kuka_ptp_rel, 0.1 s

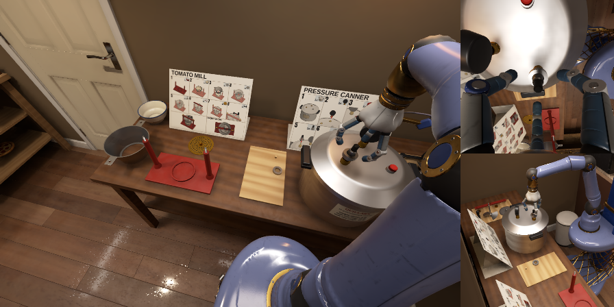R joints 25 9 9 93 -1 78 -156, 457 -114 317, 0 1 -100, -77 63 0, 74, tips 0 -45 147, 39 22 147, -39 23 147. Torso joints 475. Base. Camera 14 168 734, 62 14 -78, 22 -98 0

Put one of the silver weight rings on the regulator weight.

PTP_REL {A1 -0.07, A2 -0.13, A3 0.02, A4 -2.31, A5 0.02, A6 2.43, A7 0.05}
GRIP(74.7)
